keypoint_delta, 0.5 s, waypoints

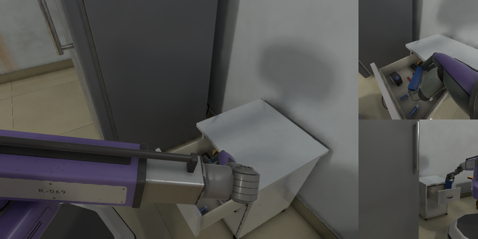R 90 615 441, -47 84 26, 50 1 87, 36, tips 14 8 123, 15 85 123, 7 32 70, -8 29 65, -17 31 57. Camera 798, 0 67 74, 100 0 0

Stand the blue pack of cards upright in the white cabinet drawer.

R499524494500495515486497488t503534493i502476499m500500501r500500499l501500501
